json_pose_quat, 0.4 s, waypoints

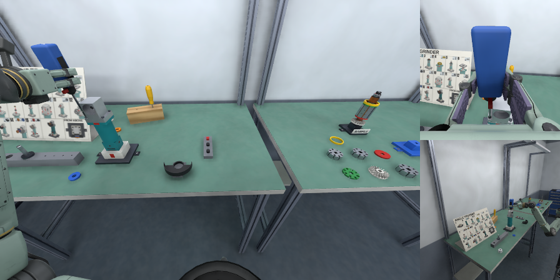R 643 516 341, 94 27 -19, 28 -96 0, 41. Base. Head 9 39. Camera 241 13 481, 77 12 -63, 15 -99 0
{"arm": {"position": [0.643, 0.516, 0.341], "rotation": [0.088, -0.763, -0.109, -0.631], "gripper": 0.041}, "base": [0.000, 0.000, 0.000], "head": [0.149, 0.679]}

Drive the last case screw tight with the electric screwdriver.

{"arm": {"position": [0.643, 0.515, 0.353], "rotation": [0.089, -0.759, -0.108, -0.636], "gripper": 0.032}}
